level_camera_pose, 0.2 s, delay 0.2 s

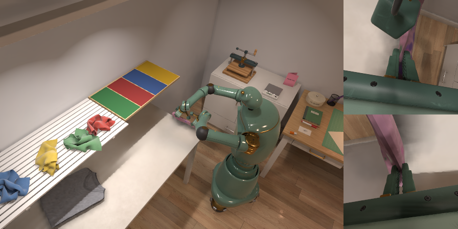R 157 1465 1470, -27 89 36, -58 15 -80, 8. L 289 1464 1376, -32 86 39, 57 -15 81, 9. Base. Camera 2302, 5 70 71, 100 -8 0
R539866618473589536442515420008 L572866594468586539557485581009 B500500500

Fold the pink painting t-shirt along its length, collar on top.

R532867607474589538442518420006 L565866584469586541557482580007
